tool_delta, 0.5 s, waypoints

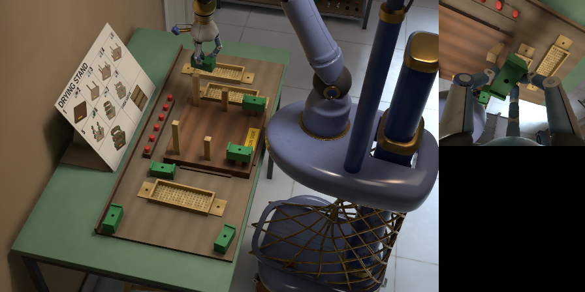R -50 1207 1504, -2 100 -2, 37 3 93, 30, tips 0 -31 147, 13 13 143, -13 13 143. Base. Camera 1420, 0 74 68, 100 0 0

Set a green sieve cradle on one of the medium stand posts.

R418475499503499488485t500516495i497492498m504492497 B500500500
